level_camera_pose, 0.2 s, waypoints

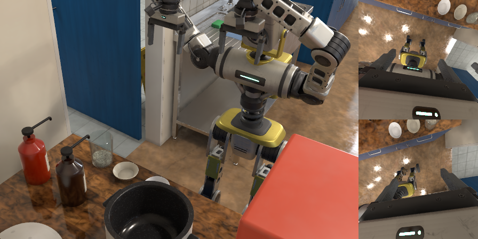R -22 575 1228, -6 99 -9, -85 0 52, 110. L 212 519 1070, 0 100 0, -85 0 52, 110. Camera 1923, 3 59 81, 100 -5 0
R495644557494599491415500552110 L553630518500600500415500552110

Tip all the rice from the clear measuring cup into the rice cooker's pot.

R480661547484595475415500552110
